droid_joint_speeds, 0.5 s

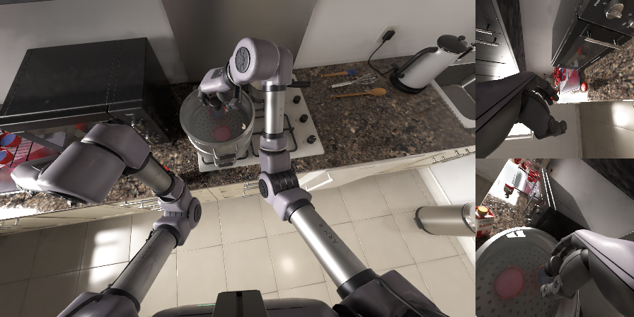R joints 49 -17 85 -162 106 133, 575 45 269, 11 0 -99, 43 90 5, 63, tips 15 8 125, 24 86 126, 5 86 126, -14 86 122, -36 86 110. L joints 33 -10 134 -82 -111 -37, 300 384 331, -38 55 -74, -72 -68 -13, 42, tips 16 -18 124, 23 -75 125, 5 -76 125, -11 -40 66, -27 -37 60. Torso joints 528. Base. Camera 216 -3 699, 36 -2 -93, -6 -100 0

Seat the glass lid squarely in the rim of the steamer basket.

[0.18, 0.06, -0.02, 0.07, 0.12, 0.15, 0.35, 0.000, 0.000, 0.000, 0.000, 0.000, 0.000, 0.000, 0.000, 0.000, 0.000, 0.000, 0.000, 0.000, 0.000, 0.000, 0.00, 0.00, 0.00, 0.00, 0.00, 0.00, 0.55, 0.000, 0.000, 0.000, 0.000, 0.000, 0.000, 0.000, 0.000, 0.000, 0.000, 0.000, 0.000, 0.000, 0.000, 0.000, 0.000, 0.000, 0.000, 0.000]
